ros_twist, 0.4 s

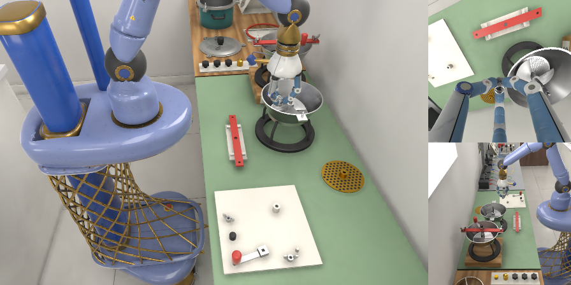R 487 -60 229, 1 0 -100, 76 65 0, 13, tips 0 -14 146, 12 6 146, -14 8 146. Base. Camera 234 -757 755, 6 71 -70, 100 -9 -1

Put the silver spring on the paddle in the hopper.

twist: {linear: {x: 0.157, y: 0.194, z: 0.050}, angular: {x: -0.01, y: 0.00, z: 0.43}}
gripper: {position: 0.001}
thumb: {thumb_x: 0.000, thumb_y: 0.000, thumb_z: 0.000}
index: {index_x: 0.000, index_y: 0.000, index_z: 0.000}
middle: {middle_x: 0.000, middle_y: 0.000, middle_z: 0.000}
cmd_vel: {linear: {x: 0.000, y: 0.000}, angular: {z: 0.000}}
